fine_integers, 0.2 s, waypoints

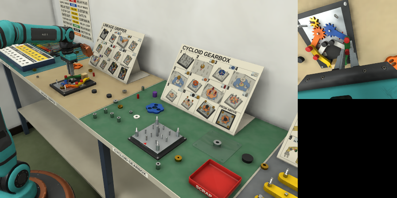R 621 81 906, 0 0 -100, 32 95 0, 15. Base. Camera -370 -927 1498, 77 39 -50, 45 -89 0
62124,8054,90637,-5144,-30963,-19,1492,0,0,0

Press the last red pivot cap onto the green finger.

62065,8116,89980,-5147,-30987,-34,0,0,1,0
